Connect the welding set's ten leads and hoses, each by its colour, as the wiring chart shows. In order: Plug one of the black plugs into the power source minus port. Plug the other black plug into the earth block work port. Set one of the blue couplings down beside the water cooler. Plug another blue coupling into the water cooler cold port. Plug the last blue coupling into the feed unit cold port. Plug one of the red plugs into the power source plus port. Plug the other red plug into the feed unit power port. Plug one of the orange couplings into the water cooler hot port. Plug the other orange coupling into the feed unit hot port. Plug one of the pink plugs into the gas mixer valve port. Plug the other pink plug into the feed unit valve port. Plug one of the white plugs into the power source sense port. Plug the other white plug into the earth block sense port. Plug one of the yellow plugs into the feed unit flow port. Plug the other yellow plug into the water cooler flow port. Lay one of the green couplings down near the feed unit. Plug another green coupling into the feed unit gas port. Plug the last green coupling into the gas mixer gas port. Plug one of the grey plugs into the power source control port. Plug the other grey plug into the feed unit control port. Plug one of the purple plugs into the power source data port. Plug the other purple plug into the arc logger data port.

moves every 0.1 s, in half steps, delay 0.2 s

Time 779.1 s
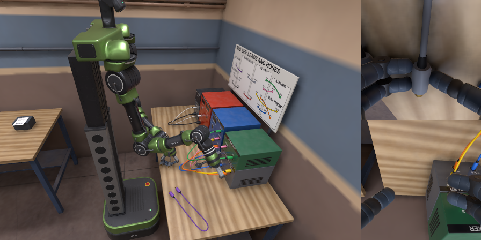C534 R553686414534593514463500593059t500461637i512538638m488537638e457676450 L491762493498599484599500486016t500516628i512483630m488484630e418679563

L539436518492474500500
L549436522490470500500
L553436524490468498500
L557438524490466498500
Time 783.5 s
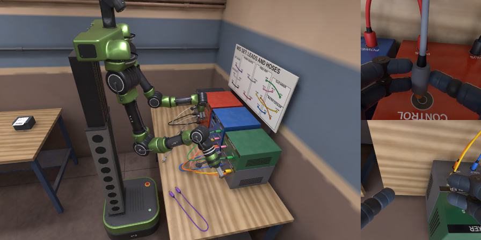C534 R553686414534593514463500593059t500461637i512538638m488537638e457676450 L553714577516599503482500598016t500516628i512483630m488484630e461667563

hold
L502500504
L506502506500500502500
L510504508498500504500
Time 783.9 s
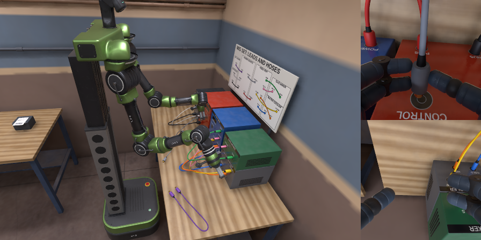C534 R553686414534593514463500593059t500461637i512538638m488537638e457676450 L553714577516599503482500598015t500516628i512483631m488484631e461666563

L510506510
L512506509498500504500
L510506510
hold
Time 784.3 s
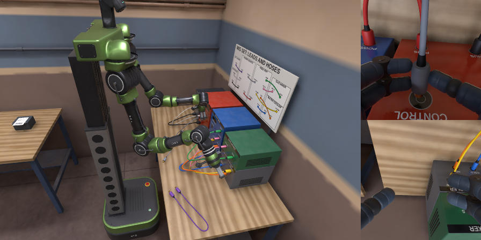C534 R553686414534593514463500593059t500461637i512538638m488537638e457676450 L555715578514599503482500598015t500516628i512483631m488484631e464665564

L502502504500500502500
hold
hold
hold
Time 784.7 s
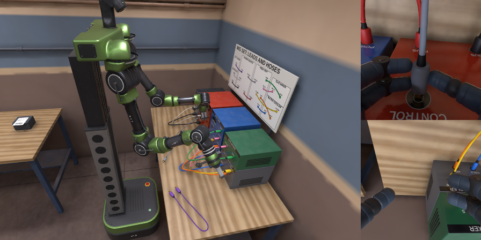C534 R553686414534593514463500593059t500461637i512538638m488537638e457676450 L556716579513599502482500598015t500516628i512483631m488484631e466664564

hold
L498498502
L500496502
L502496502500500502500
hold
L502498502
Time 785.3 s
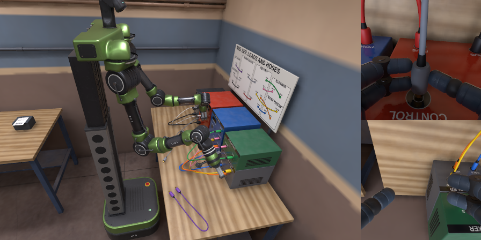C534 R553686414534593514463500593059t500461637i512538638m488537638e457676450 L556716579512599503482500598015t500516628i512483631m488484631e466663564

L504498502
hold
L504498502t500496498i500505497m500504498
hold
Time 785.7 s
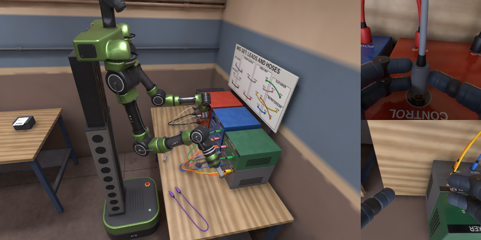C534 R553686414534593514463500593059t500461637i512538638m488537638e457676450 L557716579511599503482499598015t500516628i512483631m488484631e467663564

L502498502
L504498502
hold
L504498502
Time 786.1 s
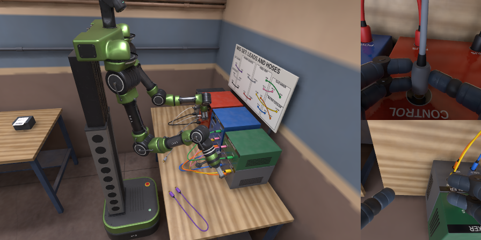C534 R553686414534593514463500593059t500461637i512538638m488537638e457676450 L558716579511599503482499598015t500516628i512483630m488484630e468662564

L504498502t500495497i500506497
L506498502m500504498
L506498502t500494496m500505498
L506498502i500507497
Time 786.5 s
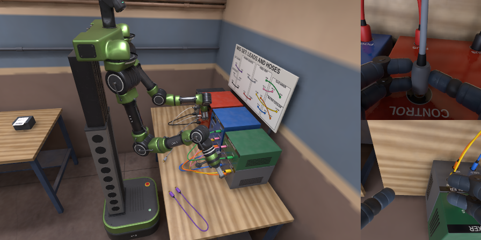C534 R553686414534593514463500593059t500461637i512538638m488537638e457676450 L558716579511599503482499598015t500516628i512483630m488484630e469662564

L496498500t500494497
hold
hold
hold
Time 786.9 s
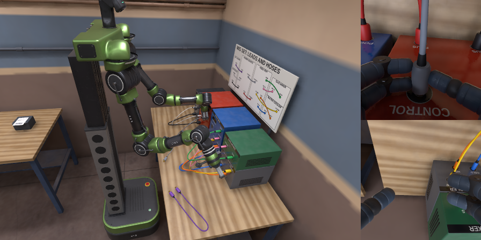C534 R553686414534593514463500593059t500461637i512538638m488537638e457676450 L559716579512599503482499598015t500516628i512484630m488485630e469662564

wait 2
Lt500491495i500508496m500507497
L498498500t500489494i500510495m500508497
L500498502
L502498502
hold
L504498502t500488493i500511494m500509496
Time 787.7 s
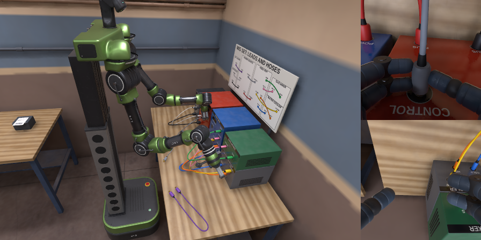C534 R553686414534593514463500593059t500461637i512538638m488537638e457676450 L559716579511599503482499598014t500515628i512484630m488485630e469662564

L506498502t500487492i500512494m500510495
L506498504t500485491i500513493m500511495
L508496504t500485490i500514492m500512494
L508496504
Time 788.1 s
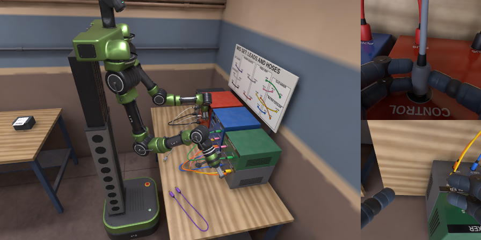C534 R553686414534593514463500593059t500461637i512538638m488537638e457676450 L559716579511599503482499598013t500515628i512484630m488485630e469661564

L510496504
hold
L510496504
L512496504
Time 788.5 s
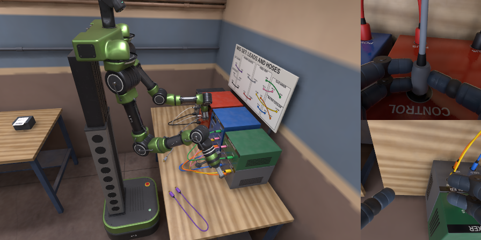C534 R553686414534593514463500593059t500461637i512538638m488537638e457676450 L559716580511599503482499598013t500514627i512484630m488485630e470661564

hold
L514496503
hold
L514496503
L512496504
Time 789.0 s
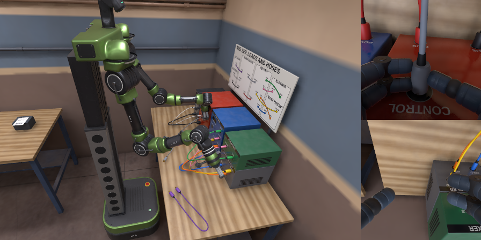C534 R553686414534593514463500593059t500461637i512538638m488537638e457676450 L560716580511599503482499598013t500514627i512484630m488485630e471660564

hold
hold
Lt500486492
hold
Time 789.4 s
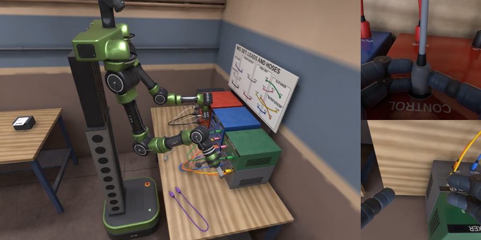C534 R553686414534593514463500593059t500461637i512538638m488537638e457676450 L560716580511599503482499598013t500514627i512484630m488485630e471660564

L508496502
L504496502
L502496502
L500496502
L498496500
L496496500
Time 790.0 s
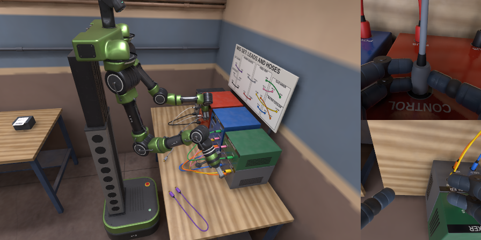C534 R553686414534593514463500593059t500461637i512538638m488537638e457676450 L560716580511599503482499598013t500515627i512484630m488485630e471660564

L494496500
hold
L494496500t500488493i500513493m500511494
Lt500490495i500511494m500509495
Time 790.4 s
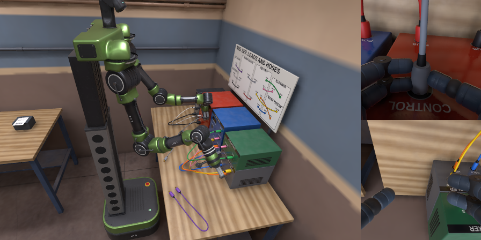C534 R553686414534593514463500593059t500461637i512538638m488537638e457676450 L560716580511599503482499598013t500515627i512484630m488485630e470661564

Lt500489494i500512493m500510495
L494498500t500487492i500514492m500512494
Lt500486491m500512493
Lm500513493
hold
Lt500486492
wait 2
Lt500493496i500508496m500507497
L496498500t500500499i500501500m500501500
Lt500502500i500499500m500499500
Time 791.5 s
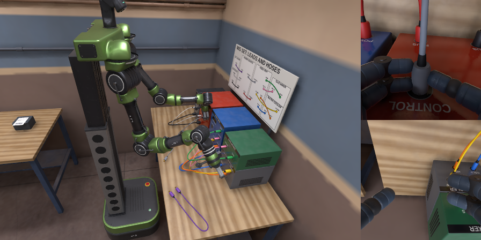C534 R553686414534593514463500593059t500461637i512538638m488537638e457676450 L560716580511599503482499598014t500516628i512484630m488485630e470661564

Lt500502500i500497500m500497500
Lt500503500i500496500m500496500
Lt500506501i500494500m500493500
Lt500507501
Lt500504501i500497500
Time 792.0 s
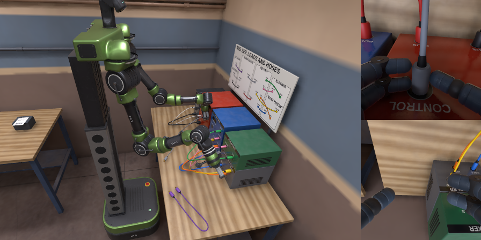C534 R553686414534593514463500593059t500461637i512538638m488537638e457676450 L560716580511599503482499598022t500519628i512480631m488481631e470661564

hold
L496488500500498498500
L492476498500500496500
L482458491500504492500
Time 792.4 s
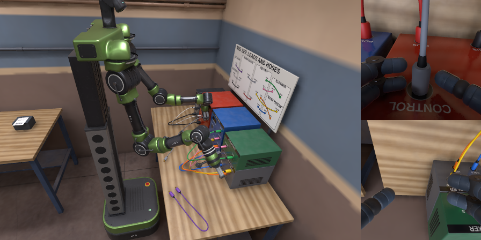C534 R553686414534593514463500593059t500461637i512538638m488537638e457676450 L560715580511599503482499598030t500524629i512477631m488477631e470661564

L469446479500510488500
L454450458500520488500
L441462438500532490500
L435476425500540492500
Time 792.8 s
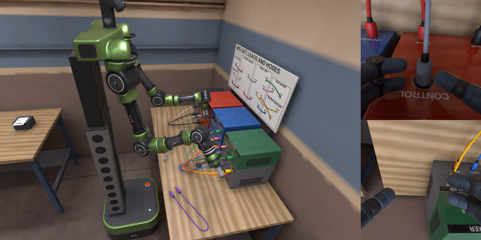C534 R553686414534593514463500593059t500461637i512538638m488537638e457676450 L556708576517599502486501599030t500524629i512477631m488477631e464665563

L433486419500544492500t500501500
L437494421500544494500
L439502424500546496500
L443512434500546498500
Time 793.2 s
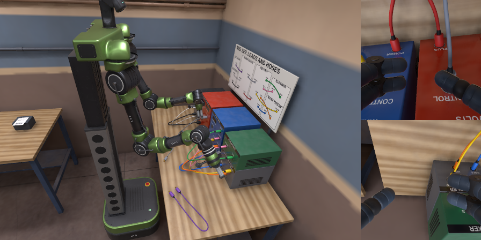C534 R553686414534593514463500593059t500461637i512538638m488537638e457676450 L546705564521598498509500600030t500524629i512477631m488477631e450672561

L443522440500546498500
L446526446500546498500
L448530450498546500500
L450530450498546500500
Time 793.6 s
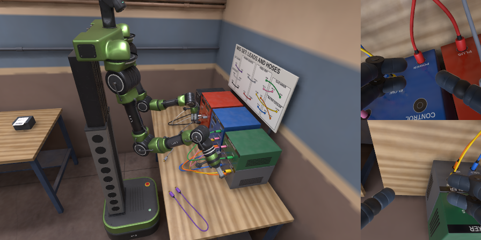C534 R553686414534593514463500593059t500461637i512538638m488537638e457676450 L538708553521598493534500594030t500524629i512477631m488477631e439675560

L450532450500546500500
L450532450500546500500
L450532450500546500500
L448532450500544500500
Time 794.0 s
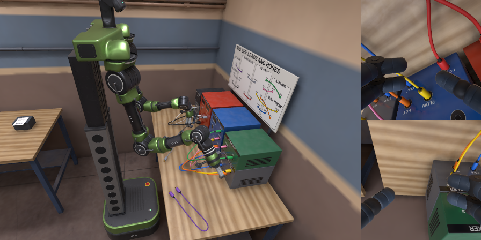C534 R553686414534593514463500593059t500461637i512538638m488537638e457676450 L530713545518598488557500582031t500525629i512477631m488477631e429677562

L448532450500544500500
L448532450500546500500
L448532450500546500500
L450532450498546500500
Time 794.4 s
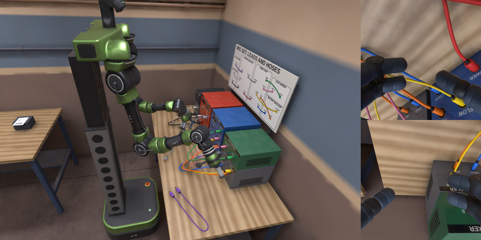C534 R553686414534593514463500593059t500461637i512538638m488537638e457676450 L522718536514598484575500566031t500525629i512477631m488477631e421678564

L450532452500546500500
L448534454500546500500
L446536454500546500500
L444540458500546500500
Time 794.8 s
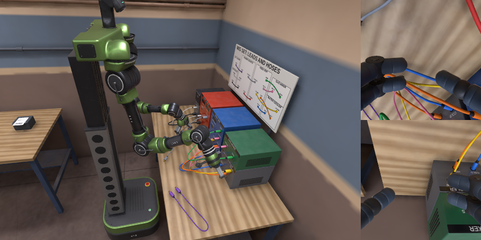C534 R553686414534593514463500593059t500461637i512538638m488537638e457676450 L514724528510598482590500544031t500525629i512477631m488477631e415679566

L444542462502546502500
L442542464502546502500
L442542464502544500500
L442544464502544500500
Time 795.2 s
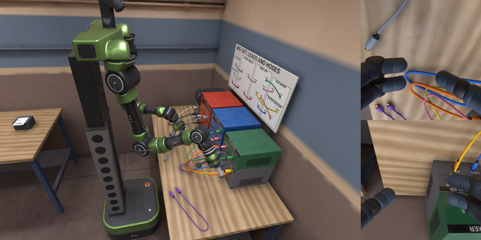C534 R553686414534593514463500593059t500461637i512538638m488537638e457676450 L506730521504598481598500520031t500525629i512477631m488477631e410678569

L442544464502546500500
L443544466502546500500
L443546466502546500500
L443550466502544500500
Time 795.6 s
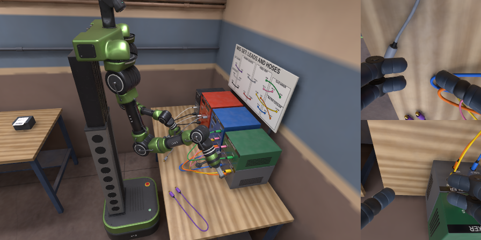C534 R553686414534593514463500593059t500461637i512538638m488537638e457676450 L497738516499598483600500495031t500525629i512477631m488477631e406678572

L442554464502544500500
L449562468502542500500
L457564470500538498500
L469556477500528498500
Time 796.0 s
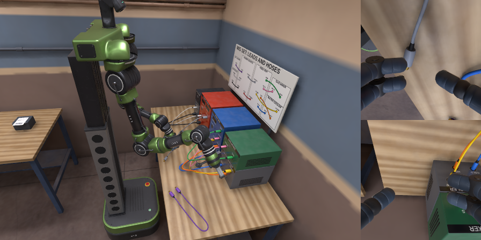C534 R553686414534593514463500593059t500461637i512538638m488537638e457676450 L488746510495599485596500471031t500525629i512477631m488477631e405678574

L479542485498520500500
L490526492
hold
hold
